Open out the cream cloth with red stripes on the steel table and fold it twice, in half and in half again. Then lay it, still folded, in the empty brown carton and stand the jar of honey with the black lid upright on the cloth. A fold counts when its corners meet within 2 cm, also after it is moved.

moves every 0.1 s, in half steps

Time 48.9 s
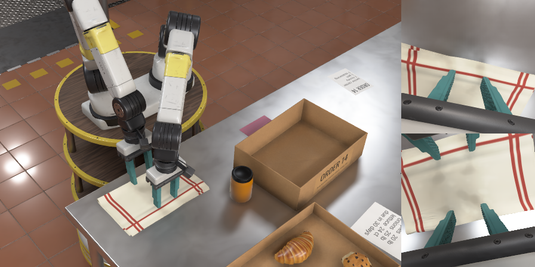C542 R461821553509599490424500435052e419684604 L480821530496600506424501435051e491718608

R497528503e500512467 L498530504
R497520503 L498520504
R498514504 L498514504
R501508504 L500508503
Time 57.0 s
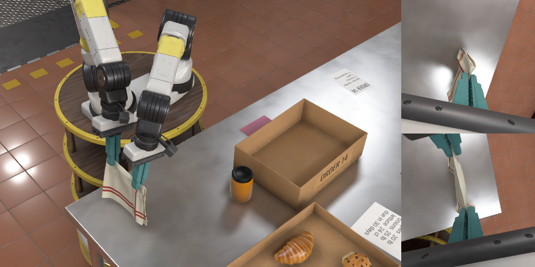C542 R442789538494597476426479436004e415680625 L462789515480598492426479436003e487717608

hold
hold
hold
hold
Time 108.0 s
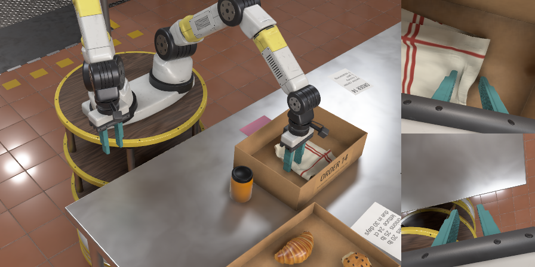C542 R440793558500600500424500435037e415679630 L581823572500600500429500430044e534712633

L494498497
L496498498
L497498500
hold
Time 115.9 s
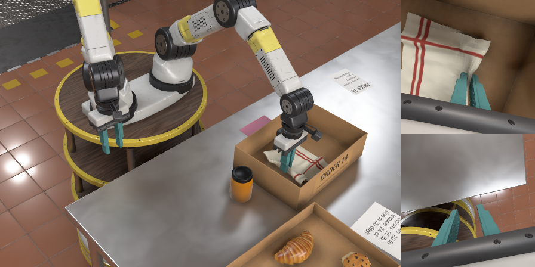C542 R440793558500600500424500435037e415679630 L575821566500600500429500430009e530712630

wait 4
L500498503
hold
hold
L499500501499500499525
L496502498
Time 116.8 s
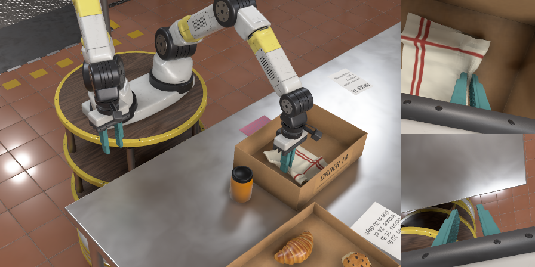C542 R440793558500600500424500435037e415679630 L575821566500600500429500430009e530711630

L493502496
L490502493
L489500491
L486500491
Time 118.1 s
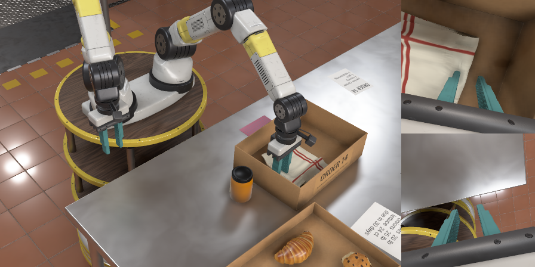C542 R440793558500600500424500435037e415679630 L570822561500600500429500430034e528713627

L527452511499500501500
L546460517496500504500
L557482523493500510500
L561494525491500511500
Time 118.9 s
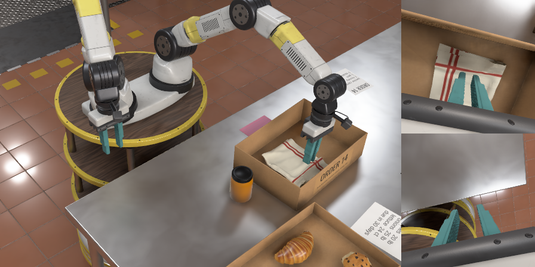C542 R440793558500600500424500435037e415679630 L595814570489599490430485431014e543717637

L559500524490500507500
L546508520490500507500
L535514517493498507500
L524518511
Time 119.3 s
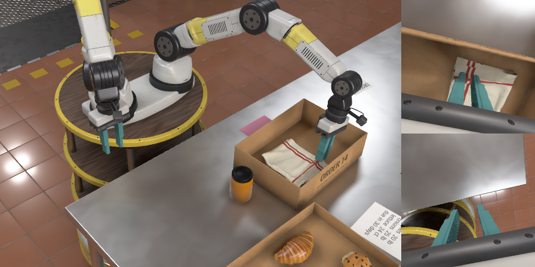C542 R440793558500600500424500435037e415679630 L604817574484597484431477431014e551723640

L515516508497500503500
L505508506
L501502504
hold
hold
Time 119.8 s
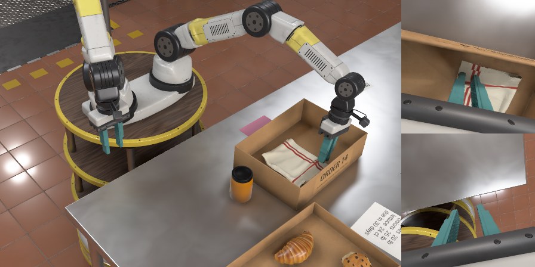C542 R440793558500600500424500435037e415679630 L606819574483597483431476432014e554726641

hold
hold
L497498500
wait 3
L496508501
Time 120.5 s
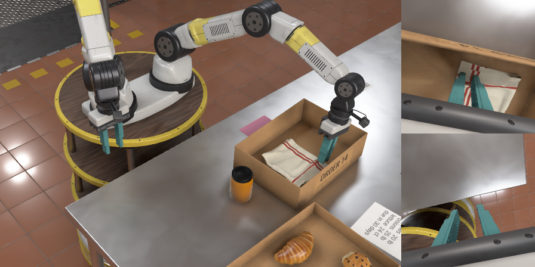C542 R440793558500600500424500435037e415679630 L606819574483597483431476432014e554726641

L493518501
L494518500
L494514500
L496510501
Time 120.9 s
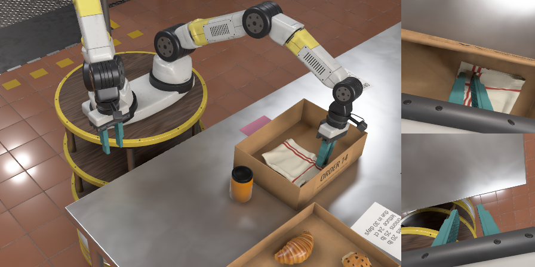C542 R440793558500600500424500435037e415679630 L605823574483597483431476432014e554727640

L499508501
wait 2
L497504500
L497502500
L494502497
L492502494
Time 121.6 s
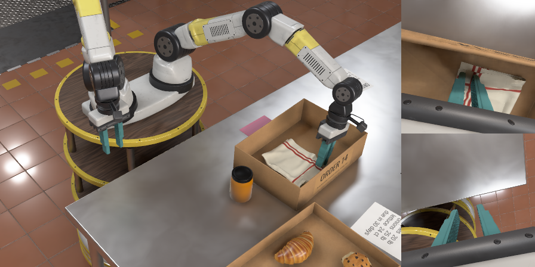C542 R440793558500600500424500435037e415679630 L605823574483597483431476431014e554727640

L489502494
L489502494
L489502494
L490502495
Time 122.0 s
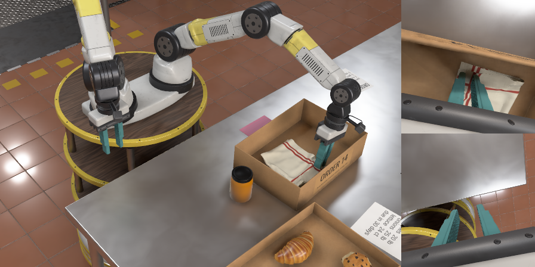C542 R440793558500600500424500435037e415679630 L603823572483597483431476431014e553726639

hold
hold
hold
L497494500
L497486500
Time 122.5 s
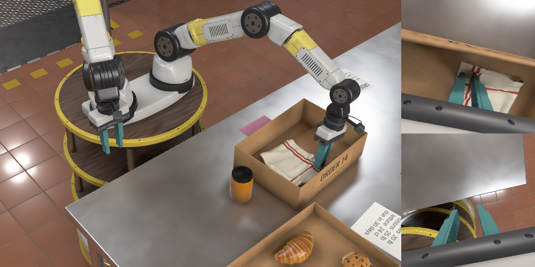C542 R440793558500600500424500435037e415679630 L603823571483597483431476431014e553726639

L497488500
hold
hold
L494496500504500496540
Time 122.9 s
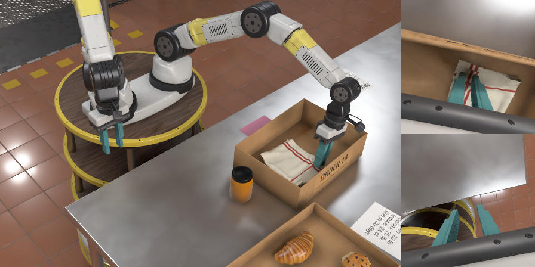C542 R440793558500600500424500435037e415679630 L602821571483597483431476432014e552726639

L490492495509500492540
L489492491510500488540
L489494491510500488540
L488496493512500489540
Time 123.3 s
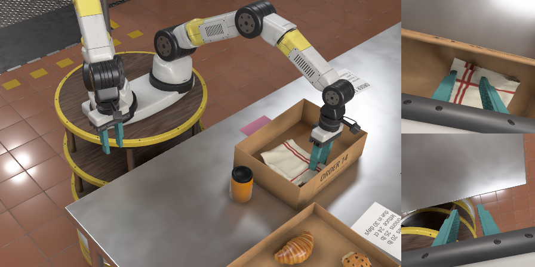C542 R440793558500600500424500435037e415679630 L600820569491599491430487430053e548724635

L488496493512500489524
L489498494512500489500
L492502494509500489500
L494508497
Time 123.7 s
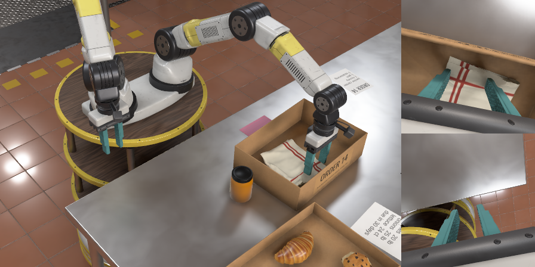C542 R440793558500600500424500435037e415679630 L598820567498600498429497429070e543723630

L497512500501500499500
L499508501
L499502501
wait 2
L500504503
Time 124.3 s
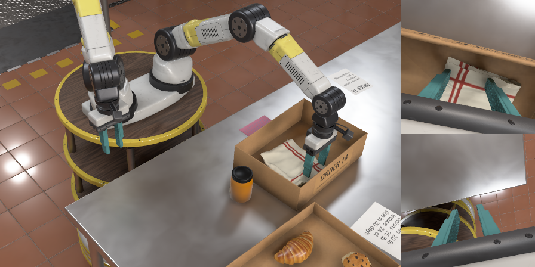C542 R440793558500600500424500435037e415679630 L598822567499600499429498429070e543723629

L501508504501500499500
L500510503
L499508501
hold
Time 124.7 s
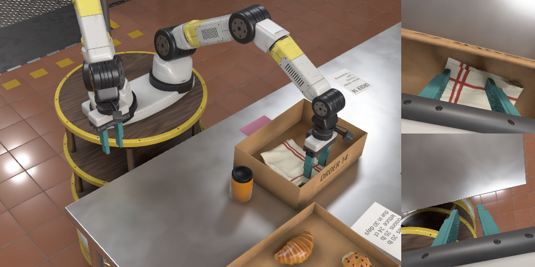C542 R440793558500600500424500435037e415679630 L598823567499600499429499429070e543724629

hold
hold
L492504497500500500490
L486502491500500500490
L488502493500500500490
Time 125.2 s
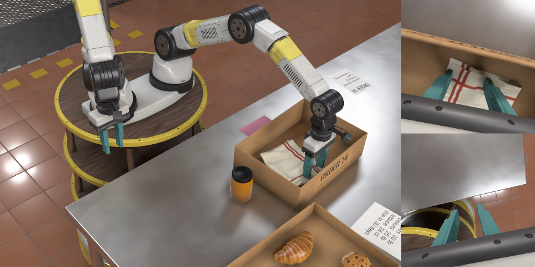C542 R440793558500600500424500435037e415679630 L597823566500600499429499429060e542724628

L494504500499500501490
hold
hold
hold
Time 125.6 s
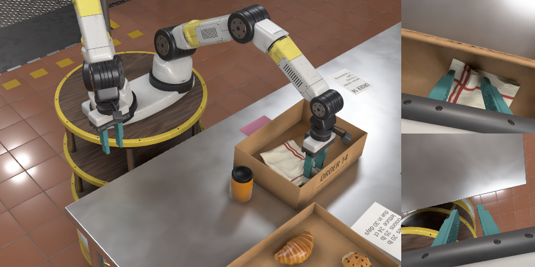C542 R440793558500600500424500435037e415679630 L597823566499600499429499429053e542724628

L497504503500500500497
hold
hold
hold
L497498503
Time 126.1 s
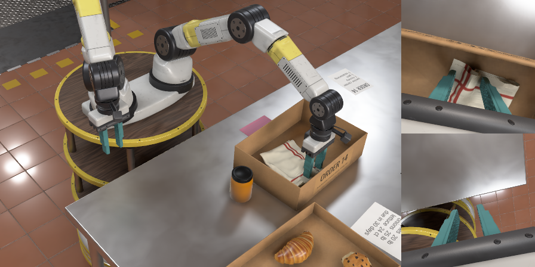C542 R440793558500600500424500435037e415679630 L597823566500600499429499430050e542724628

L497492503
L499486501
L499482501
L499486501
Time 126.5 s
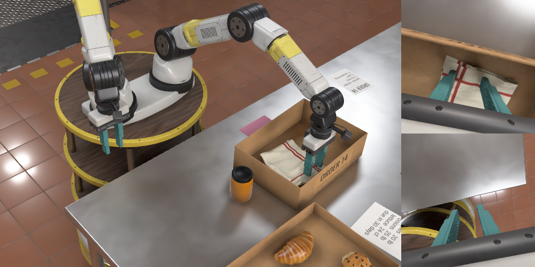C542 R440793558500600500424500435037e415679630 L597821566499600499429499430050e541723629

hold
hold
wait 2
L508496512496500504480
L516494520491500508500
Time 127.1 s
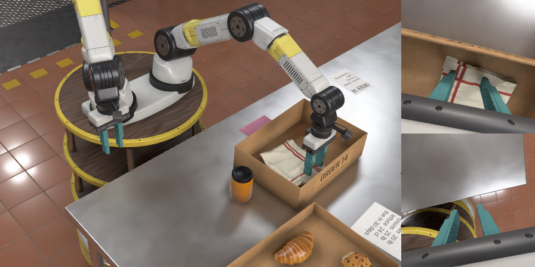C542 R440793558500600500424500435037e415679630 L597820566498600498429497429050e542723630

L520494525488500511500
L521494522490500512500
L522494523490500512500
L518496522490500510500
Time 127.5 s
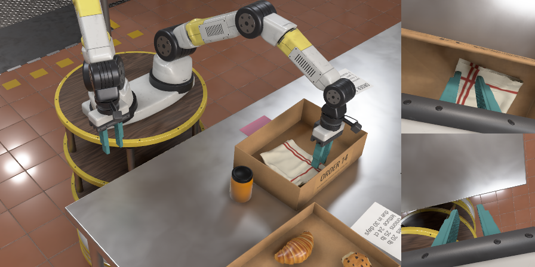C542 R440793558500600500424500435037e415679630 L602819571490599490430486430030e549724636

L512506516493500507500
L504516507
L500520503
L499514501
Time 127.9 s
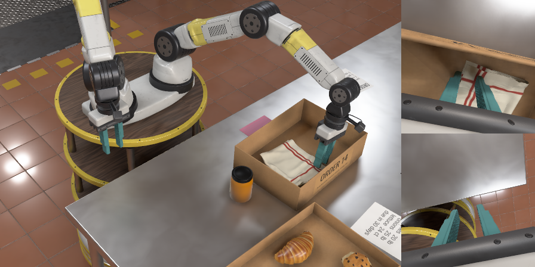C542 R440793558500600500424500435037e415679630 L604822573486598487430481431030e552726638

hold
hold
hold
L494498497
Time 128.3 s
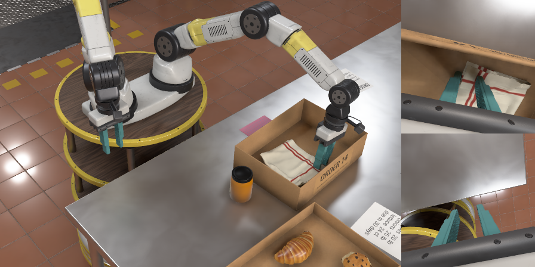C542 R440793558500600500424500435037e415679630 L604823573487598487430481431030e552726638

L492498494
L488498493
L485498490
L486498488
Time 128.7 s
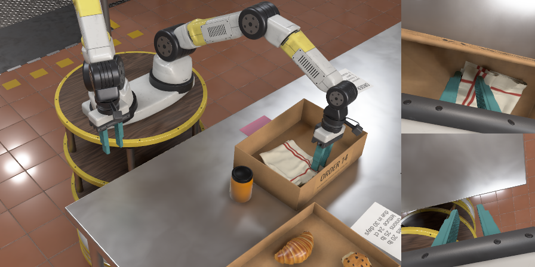C542 R440793558500600500424500435037e415679630 L602823571487598487430481431030e551726637

L488498490
hold
hold
L499498501
hold
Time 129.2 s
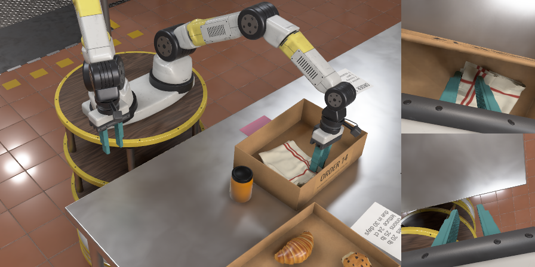C542 R440793558500600500424500435037e415679630 L600823569487598487430481431030e550725636

R506498500500496500478
R540490496500484500500
R577480488500470500500
R595476485501464499500
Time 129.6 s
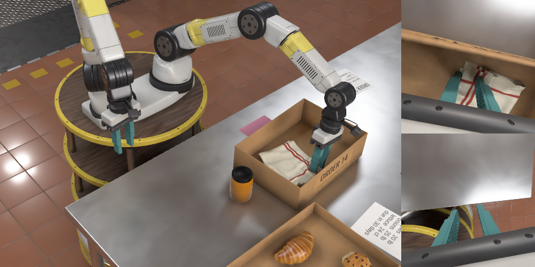C542 R451790556500600500435500424026e416679626 L600823569487598487430481431030e550725636

R597478486501462499500
R595478485501462499500
R595476485501464499500
R595476485501464499500
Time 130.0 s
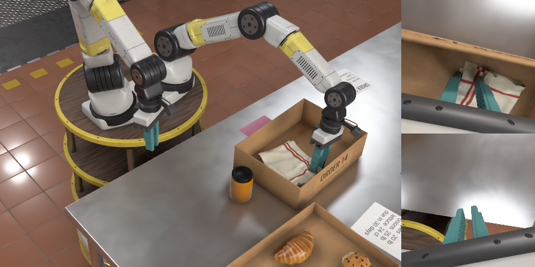C542 R470786553499600502456501410015e418681614 L600823569487598487430481431030e550725636

R597478486501464499500
R597478486501464499500
R594478486501462499500
R594480489500462497500e538530426
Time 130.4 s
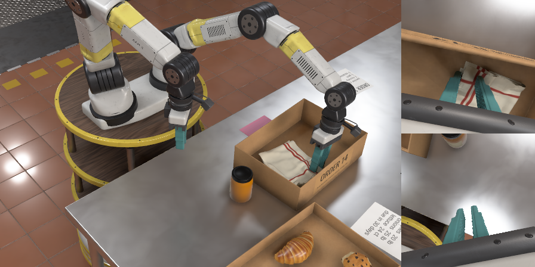C542 R491781550499600503483503402015e425686599 L600823569487598487430481431030e550725636

R595484490500464497500
R598490493501468499500
R602498498500470500500
R603504499500472500500
